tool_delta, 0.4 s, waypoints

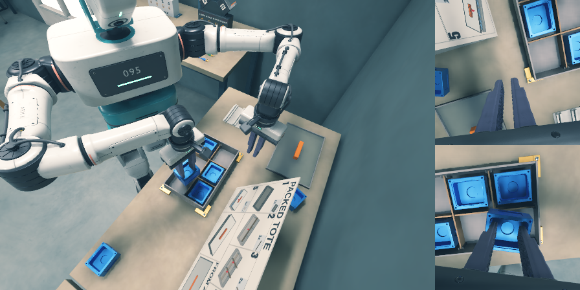R -78 645 326, 0 100 -1, -71 -1 -70, 35. L 149 600 382, 0 100 0, -79 0 62, 13. Base. Camera 1629, 4 83 56, 100 -4 0

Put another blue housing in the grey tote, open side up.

R468443510501500472504 L500500500500500500501 B500500500
